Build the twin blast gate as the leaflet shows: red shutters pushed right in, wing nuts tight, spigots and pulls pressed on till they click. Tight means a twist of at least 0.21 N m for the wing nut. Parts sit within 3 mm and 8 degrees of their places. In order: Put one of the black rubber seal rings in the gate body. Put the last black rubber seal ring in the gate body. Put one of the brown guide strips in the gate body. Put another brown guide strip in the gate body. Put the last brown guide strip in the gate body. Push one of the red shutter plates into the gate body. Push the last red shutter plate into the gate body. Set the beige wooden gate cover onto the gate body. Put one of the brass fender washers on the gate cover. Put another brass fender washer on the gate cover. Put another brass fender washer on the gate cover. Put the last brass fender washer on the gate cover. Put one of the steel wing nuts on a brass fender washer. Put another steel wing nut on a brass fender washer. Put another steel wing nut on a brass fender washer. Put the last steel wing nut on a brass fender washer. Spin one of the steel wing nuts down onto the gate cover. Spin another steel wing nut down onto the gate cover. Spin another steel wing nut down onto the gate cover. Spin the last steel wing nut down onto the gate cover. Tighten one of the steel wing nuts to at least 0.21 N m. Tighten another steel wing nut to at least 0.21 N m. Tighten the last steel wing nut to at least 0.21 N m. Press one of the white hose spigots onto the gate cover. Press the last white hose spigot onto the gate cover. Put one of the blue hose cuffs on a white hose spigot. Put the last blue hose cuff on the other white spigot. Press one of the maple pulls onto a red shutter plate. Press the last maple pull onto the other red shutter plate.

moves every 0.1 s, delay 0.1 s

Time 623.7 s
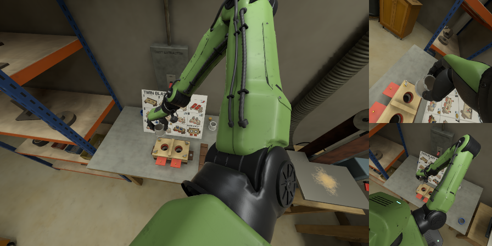C551 R468624341501600500402501517040t516519624i523573625m507573625r490543555e534516343 E451552

R497524499e500522500
R498524500e500522500
R498524500e500523500
R498525500e500522500
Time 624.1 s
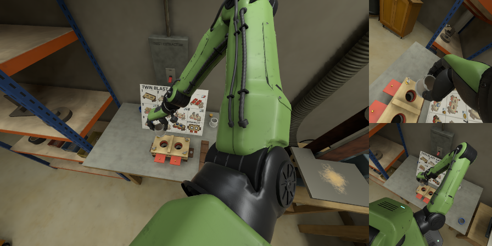C551 R468624341501600500402501517040t516519624i523573625m507573625r490543555e534517343 E451552

R498524499e500522500
R497524499e500522500
R497523499e500522500
R498524500e500522500
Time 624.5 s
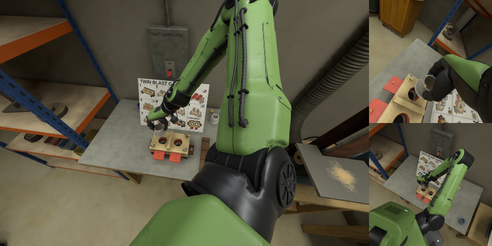C551 R467624341501600500402501517040t516519624i523573625m507573625r490543555e534516343 E451552

R498524500e500523500
R498523500e500522500
R498520499e501521499
R498516499e501518499
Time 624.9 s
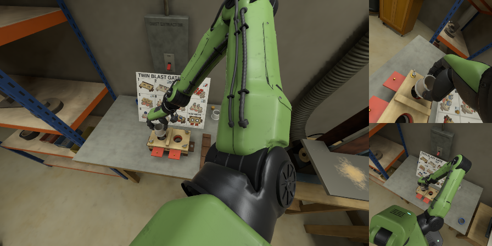C551 R467624341501600500402501517040t516519624i523573625m507573625r490543555e534515343 E451552

R499509499e501511500
hold
hold
hold
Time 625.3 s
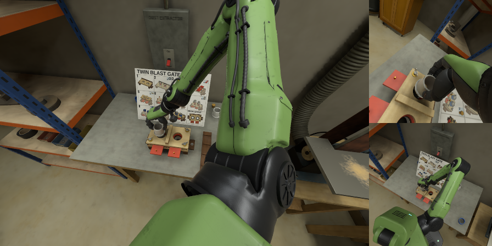C551 R467623341500600500401500517040t516519624i523573625m507573625r490543555e534516343 E451552

hold
R500501500
R502503500501500501500
R504505500t500518496i499491498m499491497
hold
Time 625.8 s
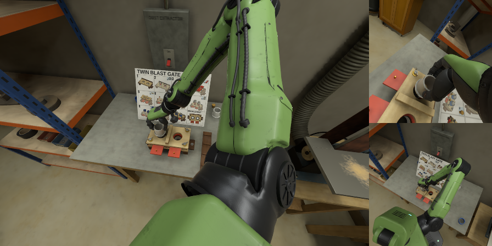C551 R468624341499600501401499517040t516519624i523573625m507573625r490543555e535517343 E451552

hold
hold
R500500499
hold
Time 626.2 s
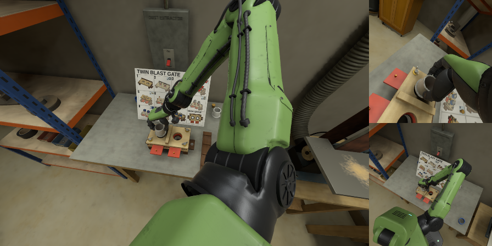C551 R468624341499600501401499517040t515518624i523573625m506573625r490543555e537518343 E451552

hold
hold
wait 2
R500501500
R500502500
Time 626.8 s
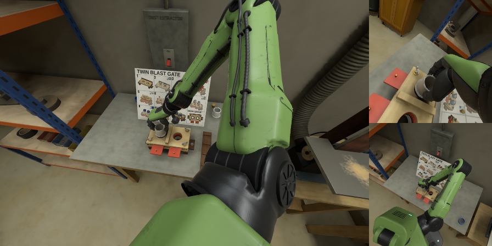C551 R468624341499600501401499517040t515518624i523573625m506573625r490543555e537518343 E451552

R500502500
hold
hold
hold
R499500499
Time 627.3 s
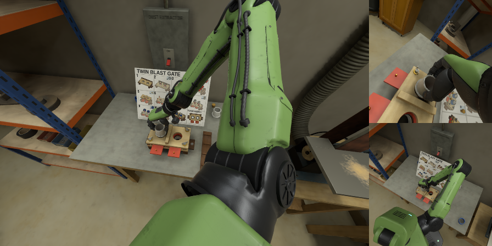C551 R468625341499600501401499517040t515518624i523573625m506573625r490543555e537519343 E451552

hold
hold
R500499499
hold
hold
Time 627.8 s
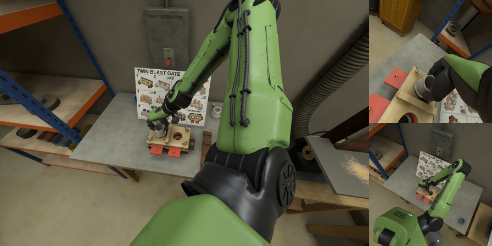C551 R468624340499600501401499517040t515518624i523573625m506573625r490543555e536518343 E451552

hold
R500501500
R500504500e500504500
R500507500e500507500
R500505500
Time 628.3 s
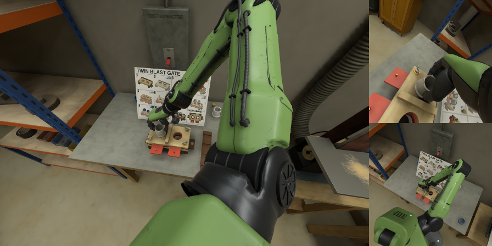C551 R468624340499600501401499517040t515518624i523573625m506573625r490543555e537518343 E451552

hold
hold
hold
hold
hold
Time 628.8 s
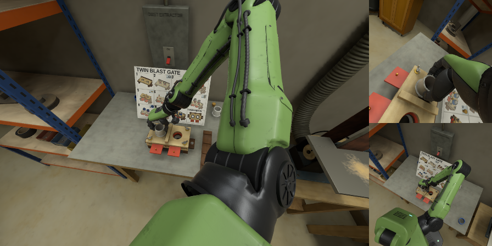C551 R468624340499600501401499517040t515518624i523573625m506573625r490543555e537518343 E451552

Rt502526494i499488497m500488496r500500501
Rt502529493i499486497m500486496
Rt502530492i499485497m500485495
hold
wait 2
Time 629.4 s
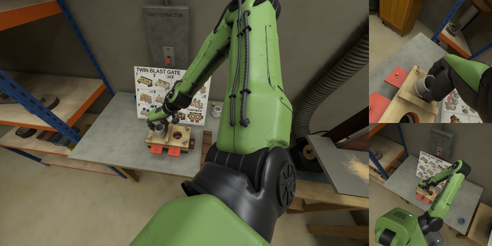C551 R468624340499600501401499517039t515519624i524572625m506573625r490543556e537518343 E451552

R500503500e500503500
R500505500e500506500
R499505500e499505500
hold
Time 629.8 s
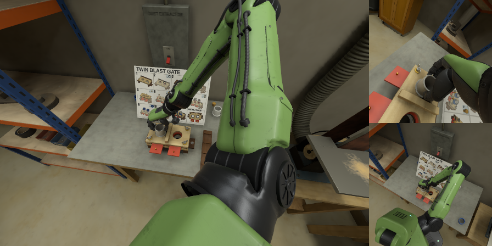C551 R468624341499600501402499517039t514519624i524572625m506573625r490543556e537518343 E451552

R500502500
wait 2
R501503500
R501505500t504530492r500500499
R501506500
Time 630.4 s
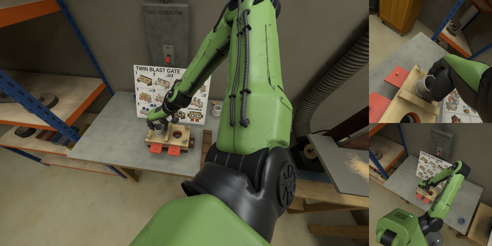C551 R468624341499600501402499517039t514519624i524572625m506573625r490543556e536518343 E451552

R501506500500500500500
hold
hold
hold
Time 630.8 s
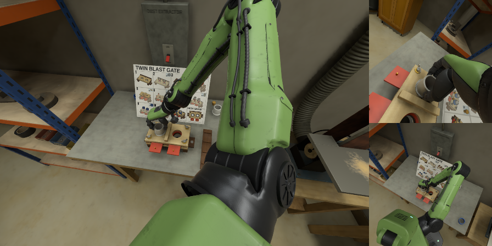C551 R467623341499600502402499517039t514518624i524571625m506572624r490543555e535517344 E451552

hold
R502508500
R502509500
hold
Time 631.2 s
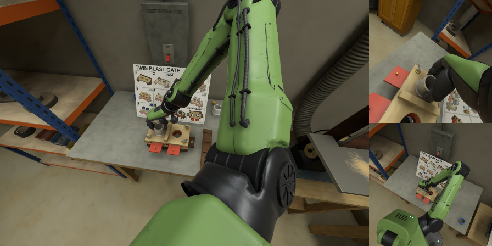C551 R467623341499600502402499518038t514517624i524570625m506571624r490543555e535517344 E451552

hold
R502507500
R502504500
R502499500e505500502
R502498500e505498502
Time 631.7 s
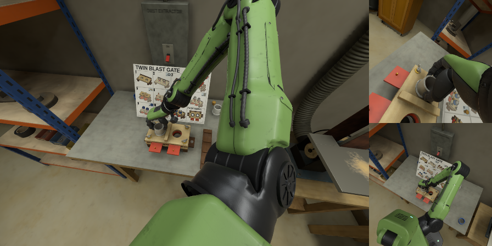C551 R467623341499600502402499517039t514517624i524570625m506571624r490543555e535517343 E451552

hold
R501499500
hold
Rt502530492i498486496
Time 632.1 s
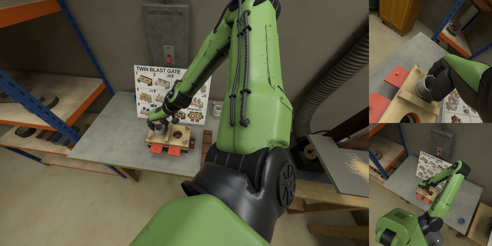C551 R468624341499600501402499517039t515518624i524571626m506572625r490543555e537518343 E451552

hold
hold
R501498500
R501496500
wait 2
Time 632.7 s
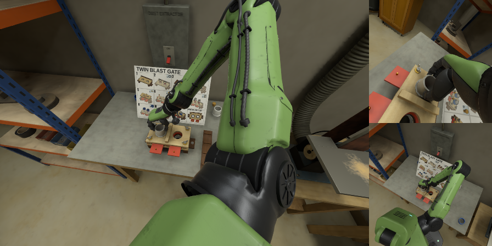C551 R469625340499600501401499517039t515519624i525572625m506573625r490543555e538519343 E451552

hold
hold
hold
hold
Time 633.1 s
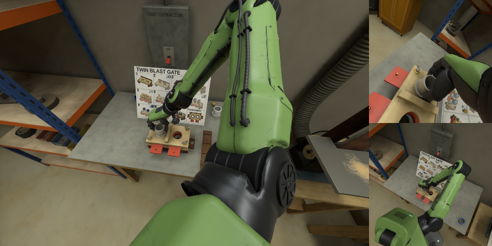C551 R468624341499600501402499517039t515519624i524572625m506573625r490543555e537519343 E451552

R500499499
R499496499
R499493500e499493500
R500493500e499493500
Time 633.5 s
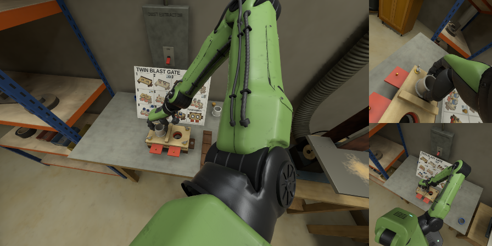C551 R468624340499600501402499517039t515519624i524572625m506573625r490543555e537518343 E451552

hold
hold
Rt502528492i498485496m500484494
hold
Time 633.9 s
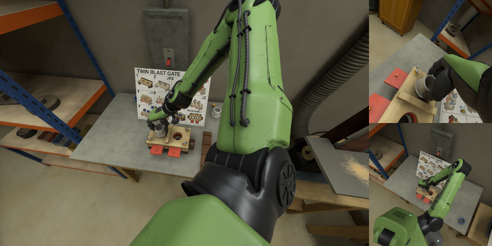C551 R468624340499600501402499517039t515519624i524572625m506573625r490543555e537518343 E451552

hold
R500499499502500500500
R499499499503500500500
R499499499
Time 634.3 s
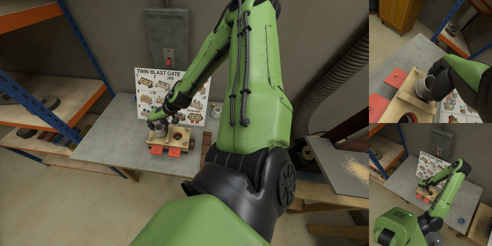C551 R468624340499600502402499517039t515518624i525571625m507573625r490543555e536518343 E451552

hold
hold
hold
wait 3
R500503500
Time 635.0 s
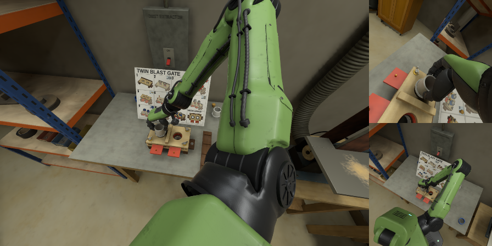C551 R468624340499600504402498517039t515518624i525571625m507573625r490543555e536518343 E451552

R500507500e500507500
R500508500e500508500
hold
hold
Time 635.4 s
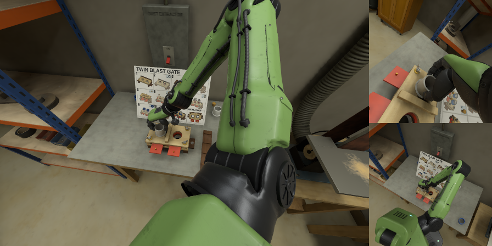C551 R468624340499600503402499517039t515518624i525571625m507573625r490543555e536518343 E451552

hold
R500500499
hold
hold
R500502500
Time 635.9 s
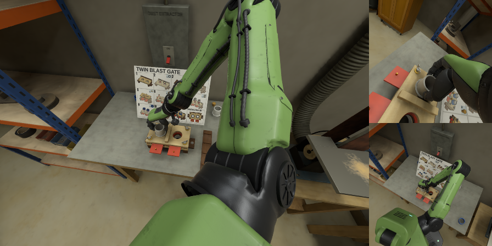C551 R468624340499600504402499517039t515518624i525571625m507573625r490543555e536518343 E451552

R500503500
hold
hold
R499501499
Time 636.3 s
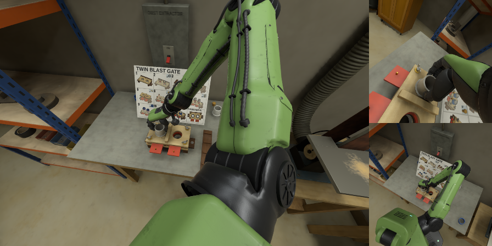C551 R468624340499600503402499517039t515518624i525571625m507573625r490543555e536518343 E451552

R499503499
R500507500e500507500
R500509500e501509500
R501508500t503531492i498487497m499487496
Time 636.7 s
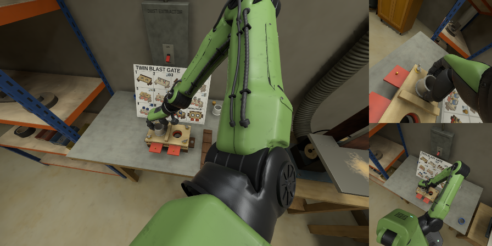C551 R467623341499600504402498518039t514517624i524570625m507572624r490543555e535517343 E451552

hold
hold
R502506500
R502503500e506503502
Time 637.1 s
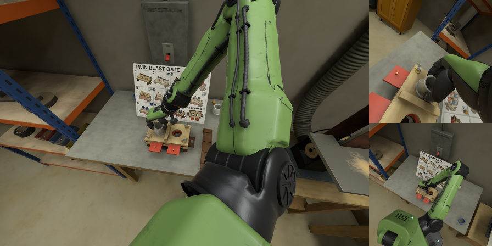C551 R467622341499600504402498518039t513517624i524570624m506571624r490543555e534516343 E451552

R502500501e506500502
R502500501e506501502
hold
hold
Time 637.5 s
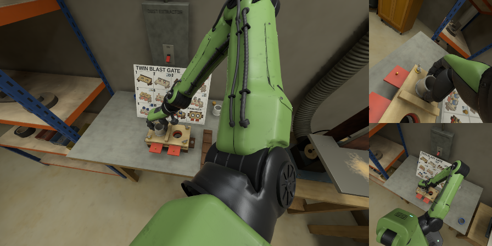C551 R467623340499600504402499517039t514517624i524570625m506572624r490543555e535517343 E451552

R501501500
Rt502523495i498490498m500490497
Rt502518497i498493499m500492499
Rt502515498i499495499m500494499
Rt501512498i499496499m500494499
Rt501510499m500495499
Rt501509499i499497500m500496499
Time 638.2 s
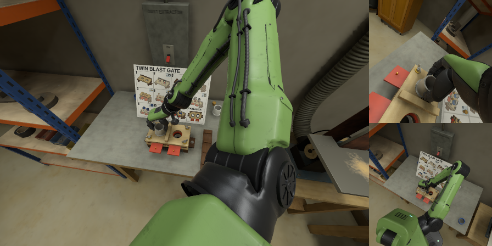C551 R468623340499600504402498517040t514517624i524572625m506573625r490543555e536517343 E451552

Rt501508499r500500501
Rt501507499i500498500r500500502
R501499500i500497499m500496499r500499502
R501497500r500499502
R501497500t500506499m500496499r500499502
R500497500
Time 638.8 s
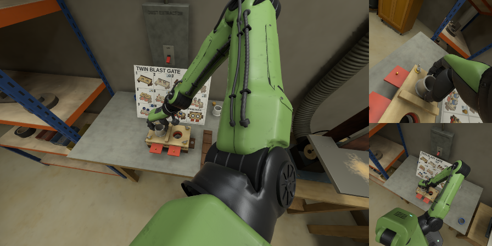C551 R468624340499600503401499517041t514517624i524573625m506574625r490542558e537518343 E451552

Rr500500502
Rt499505500
Ri499496500
hold
Rt500503500i500498500m500498500
Rt500500499i500500499m500501500
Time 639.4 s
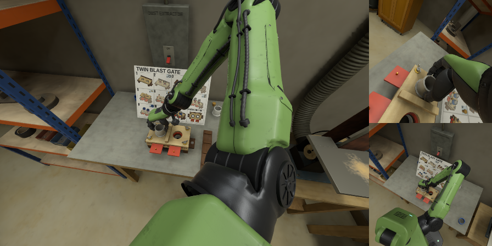C551 R468624340499600503402499517041t514517625i524573626m506574626r490542560e536518343 E451552

Rt500499500i500502500m500502500
Rt500497500i500503500m500503500
Rt500496500i500504500m500504500
Rt500493500i500509500m500508500r500499501
Rt501493500i500509500m500509500r500499503
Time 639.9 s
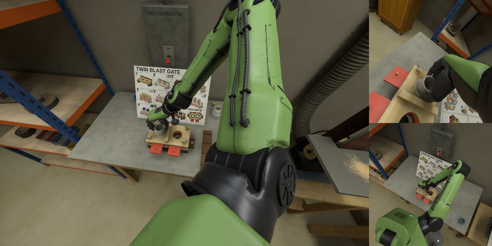C551 R468624340499600504402498517046t514515625i524576626m506577626r490542560e536518343 E451552

Rr500499505
Ri499503500r500499504
Rr500499503
hold
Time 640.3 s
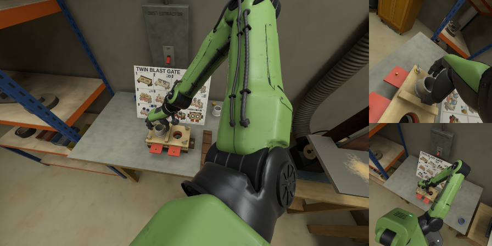C551 R468624340499600504402498517062t515508625i524585626m506586626r490541564e536518343 E451552

Rr500500501
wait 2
R500498500
R500493500e500493500
R500485500e500485500
R500477499e500479500
